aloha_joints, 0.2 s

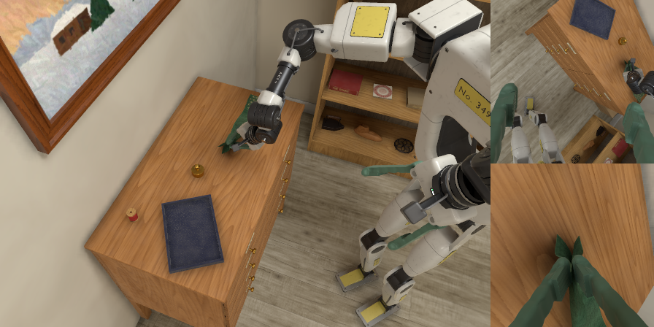R joints 82 45 -102 86 -78 -49 -72, 546 -530 70, 31 -57 -76, 36 -67 65, 2. L joints 149 30 -108 88 -68 46 159, 513 140 616, 18 -42 -89, -9 -91 41, 124. Torso joints 590. Camera 894 368 1242, -24 -54 -81, -91 41 0
[2.608, 0.522, -1.877, 1.543, -1.184, 0.804, 2.780, 1.00, 1.430, 0.786, -1.776, 1.505, -1.357, -0.858, -1.257, 0.02, 0.590]

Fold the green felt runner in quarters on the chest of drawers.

[2.612, 0.522, -1.875, 1.542, -1.185, 0.805, 2.780, 1.00, 1.451, 0.737, -1.866, 1.506, -1.333, -0.833, -1.184, 0.00, 0.589]
